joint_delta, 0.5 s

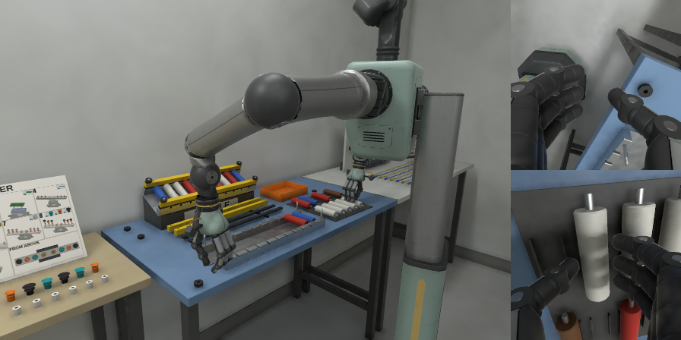R joints 88 104 -130 107 -45 1 18, 240 -521 47, 7 20 -98, 34 92 21, 33, tips 0 -26 145, 23 25 147, 0 25 146, -23 24 146. L joints 99 82 -123 110 -70 -5 -63, 366 471 130, -6 -1 -100, 100 0 -6, 24, tips 0 22 145, 23 -20 147, 0 -20 147, -23 -20 147. Torso joints 892. Base. Camera -136 1150 579, 47 -85 -23, -87 -49 0

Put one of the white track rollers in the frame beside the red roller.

R489476474488542501508500t500500500i500501500m500500500r500501500 L499500500500502499500501t500500500i500500500m500500500r500500500
